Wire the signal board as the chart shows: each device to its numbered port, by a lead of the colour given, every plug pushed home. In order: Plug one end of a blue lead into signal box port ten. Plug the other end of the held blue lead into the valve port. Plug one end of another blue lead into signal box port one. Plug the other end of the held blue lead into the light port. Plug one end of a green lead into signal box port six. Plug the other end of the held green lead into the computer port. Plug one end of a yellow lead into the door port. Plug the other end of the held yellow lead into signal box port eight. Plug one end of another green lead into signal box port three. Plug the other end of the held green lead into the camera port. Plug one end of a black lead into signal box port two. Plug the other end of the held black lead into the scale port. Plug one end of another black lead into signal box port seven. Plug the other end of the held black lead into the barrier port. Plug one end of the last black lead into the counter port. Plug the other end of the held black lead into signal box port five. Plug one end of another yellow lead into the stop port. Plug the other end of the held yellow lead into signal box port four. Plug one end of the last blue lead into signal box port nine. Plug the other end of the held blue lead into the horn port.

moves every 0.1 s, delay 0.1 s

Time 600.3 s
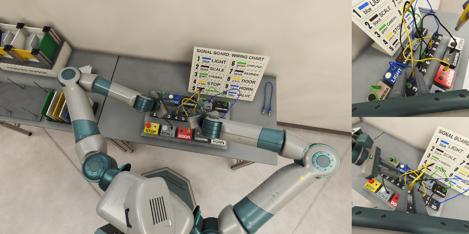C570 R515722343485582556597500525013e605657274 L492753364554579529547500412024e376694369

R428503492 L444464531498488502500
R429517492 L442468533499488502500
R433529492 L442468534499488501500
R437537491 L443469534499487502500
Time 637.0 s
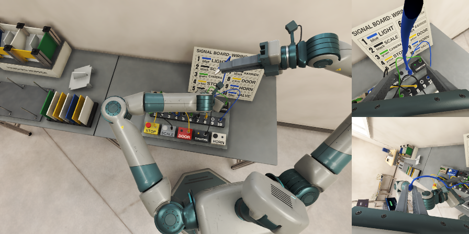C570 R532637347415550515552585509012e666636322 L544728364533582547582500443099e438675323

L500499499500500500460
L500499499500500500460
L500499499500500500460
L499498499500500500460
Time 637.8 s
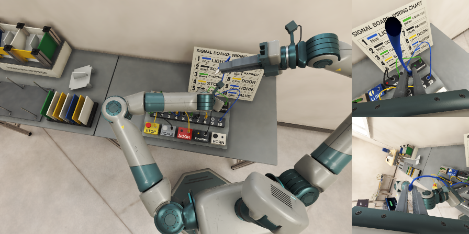C570 R532637347415550515552585509012e666636322 L544728364533582547582500443012e438675324

hold
hold
R500508499503499498500 L497500502
R502518500505498496500 L493502505
R503532502509496493500e503508503 L488505511
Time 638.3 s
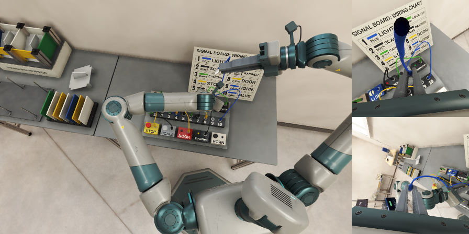C570 R532638347415551515553584511012e666636322 L544729365532582547582500443012e438675324

R505543504513495491500e504510504 L484507515
R505551505516493489500e503511505 L482509518
R506556504518492487500e502511506 L480510520
R506558504518491486500e500510507 L478511520
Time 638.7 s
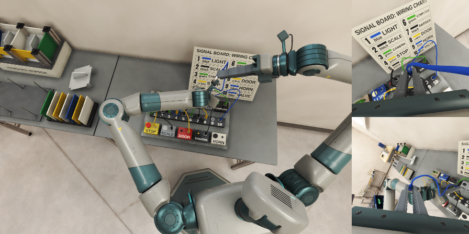C570 R534652349419556518559576526012e667639323 L539731370533582546582500442012e435677322

R507559504518491485500 L476511519501499500500
R507559505517491485500 L474511515
R507559505517490484500 L472511512
R507559505517490484500e494509511 L472509506
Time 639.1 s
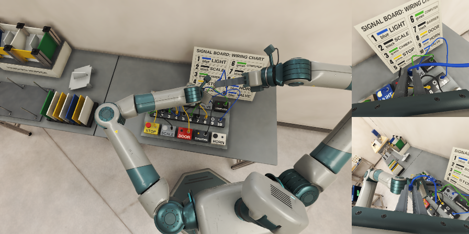C570 R536672351427565522566559546012e668642325 L532735376532582547582500443012e430681320

R506559504517489484500e492507512 L472508501
R504559504516489484500e489506513 L476506497
R502559503515488484500e485506516 L482503496
R500560502514488484500e479506518 L489502497
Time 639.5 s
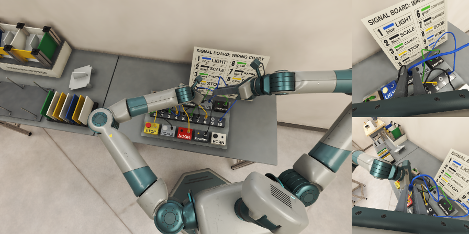C570 R538691352436572527568537563012e666645329 L523738377532582548582501443012e423684315

R497559501514488484500e474506521 L494500498
R492559500514487483500e466503524
R487557498513487484500
R481556496511489486500
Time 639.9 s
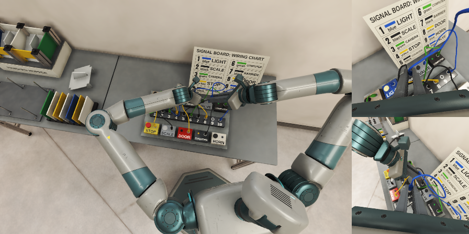C570 R536711353446579530563514576012e658646335 L521738377532582547582501443012e421684313

R478553495508492489500
R479546494 L500499499
R483535495e469516520
R489522496e482511512
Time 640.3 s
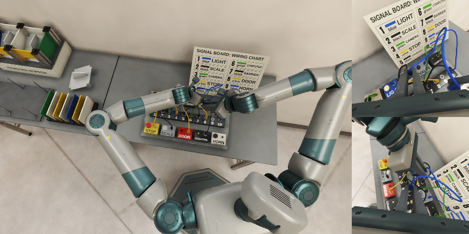C570 R530727352453582532557500582012e643649344 L521738377532582547582501443012e421684313

R495510497
hold
hold
hold
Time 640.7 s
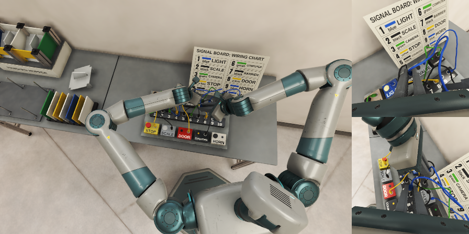C570 R528732352453582532557500582012e639652347 L521738377532582547582501443012e421684313

hold
hold
hold
R501499500
hold
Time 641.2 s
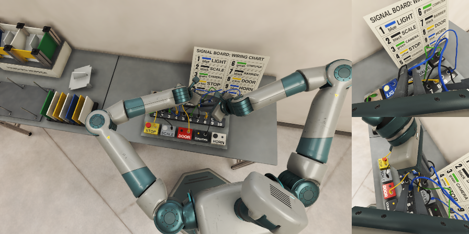C570 R528732352453582532557500582012e639652347 L521738377532582547582501443012e421684313

hold
hold
hold
R510500501
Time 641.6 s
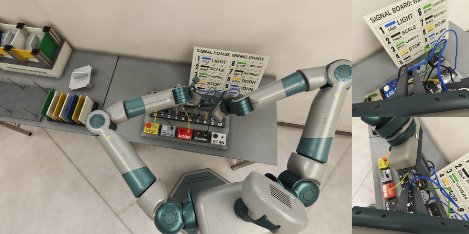C570 R528732352453582532557500582012e639652347 L521738377532582547582501443012e421684313

R521502503500501500500 L501499498
R537504507500502500500 L506499492500499500500
R550506510500504500500e552514483 L513500484
R561507514500505500500e562516475 L522501471500498500500
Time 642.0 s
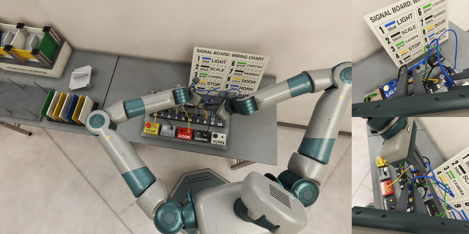C570 R535733354453582533558500582012e645653345 L522738376532582548583500444012e421684313

R568507515500505500500e568518467 L530502461500497500500
R571508516500506499500e569522463 L536503452500496500500
R572508515500506499500e567524458 L540503447500496499500
R572508516500506499500e564526454 L542504444500496499500
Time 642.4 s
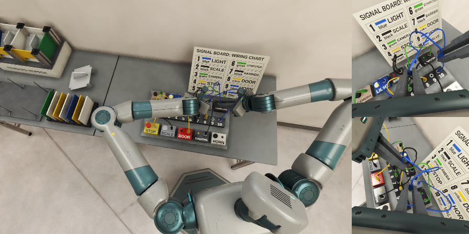C570 R557735359455582535562500578012e667659335 L531739364530582549585501447012e426684317

R571508516500506500500e560527450 L542504444500496499500
R568508516501506500500e555527449 L542504443500495500500
R564508514501505500500 L542504443500495500500
R553506511500504499500 L541506444501495500500
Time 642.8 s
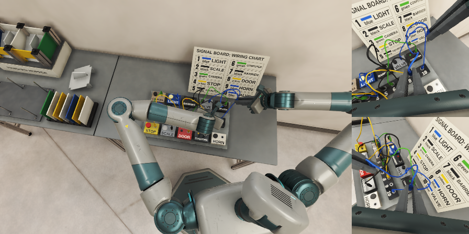C570 R579738365457582538567501574012e687668319 L545741346528581551587500451012e440683326

R540504508500503499500 L540510445501496500500
R524502505 L537522451501496499500
R511501502 L532535460500496499500
L523547475500496499500
